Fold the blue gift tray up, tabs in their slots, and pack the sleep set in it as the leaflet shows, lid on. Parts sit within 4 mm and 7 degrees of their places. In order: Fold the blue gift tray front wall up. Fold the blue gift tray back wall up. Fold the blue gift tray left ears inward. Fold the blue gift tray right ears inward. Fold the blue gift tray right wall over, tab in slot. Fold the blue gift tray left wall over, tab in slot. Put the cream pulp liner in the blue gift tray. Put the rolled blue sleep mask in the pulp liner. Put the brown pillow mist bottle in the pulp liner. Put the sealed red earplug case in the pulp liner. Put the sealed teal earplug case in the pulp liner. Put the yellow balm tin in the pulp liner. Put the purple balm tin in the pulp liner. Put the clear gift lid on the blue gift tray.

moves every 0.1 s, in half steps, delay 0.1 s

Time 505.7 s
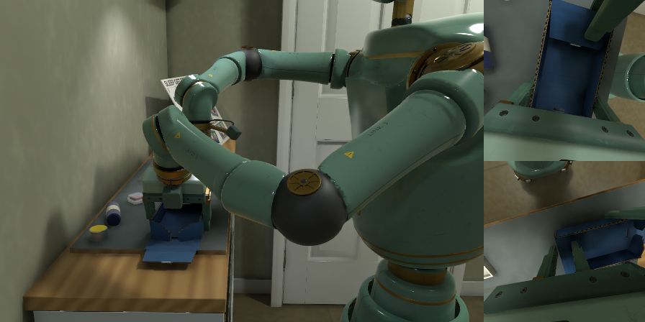C515 R478573457500599488497488401028e508503526 L479579427500592540600498503094e526541360

hold
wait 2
R502510501506500499503
R502516504508500498496
R504516505510500499496
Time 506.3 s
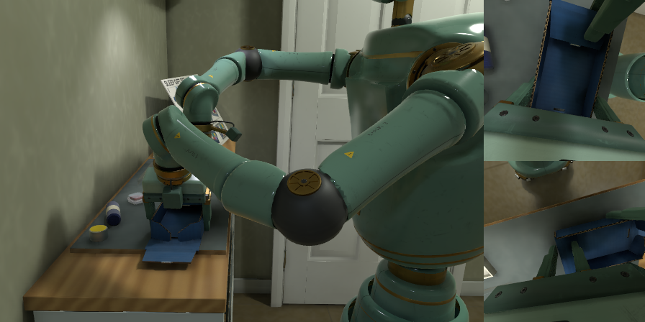C515 R478574457500599489497489401031e508503525 L479579427500592540600498503094e526541360

R503516507510500499496
R501512506509500501496
R500508507509500501496
R502506508
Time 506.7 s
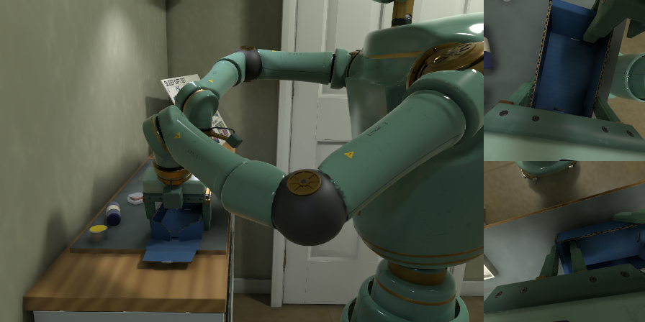C515 R479577457500600496498496400024e508503522 L479579427500591540600498503094e526541360

R500506512503500499496
hold
R501506510504502498496
hold
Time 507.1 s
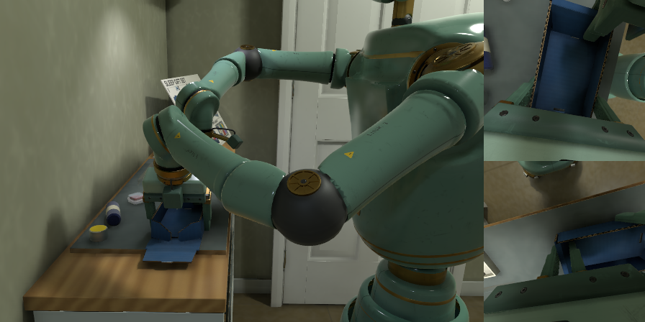C515 R479577458499600497498497400019e508503521 L479579427500591540600498503094e526541360

R501506510503500499506
hold
R501506510506500499500
R500506507506500499506
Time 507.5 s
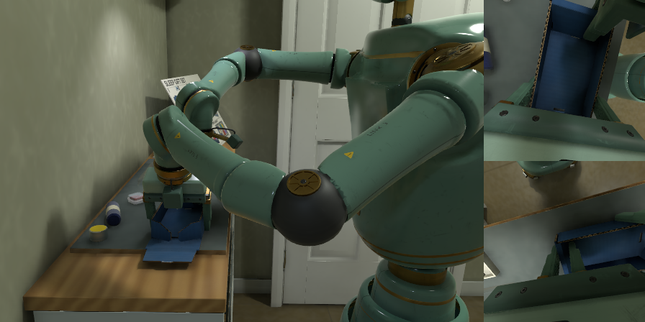C515 R479577458500600496498496400018e508503522 L479579427500591540600498503094e526541360

hold
hold
R501504510506500499505
R501502510
hold
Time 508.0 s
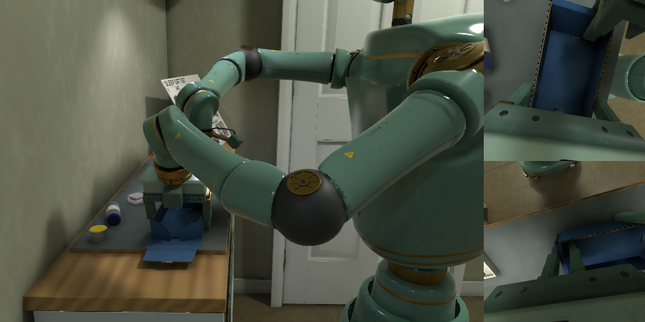C515 R479577458500600496498496400018e508503522 L479579427500591540600498503094e526541360

R499500509
R500498507506502499505
hold
R501500506506500499505
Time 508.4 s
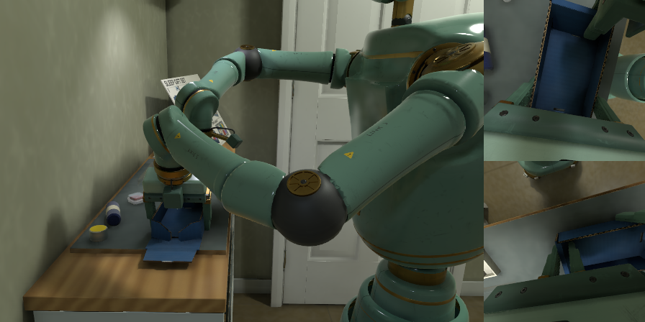C515 R479576458500600497497497400016e508502522 L479579427500591541600498504094e526541360

R500500504504500500505
R500500504503500499505
R500500504503500499505
R501500503503500499505
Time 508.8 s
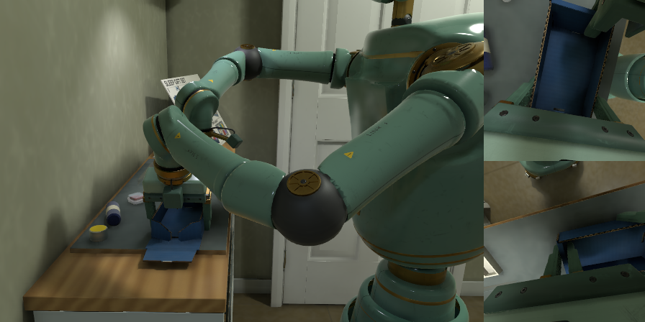C515 R479576459500600498497498400012e508502521 L479579427500591541600498503094e526541360

R499500502500500500505
R500500500500500500505
R500500500500500500507
R498504499
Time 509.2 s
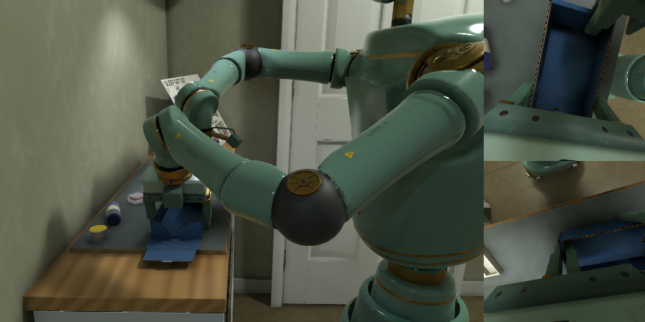C515 R479576459500600499497499400008e508502521 L479579427500591541600498503094e526541360

R498506499
R498510499
R498514499
R498516499
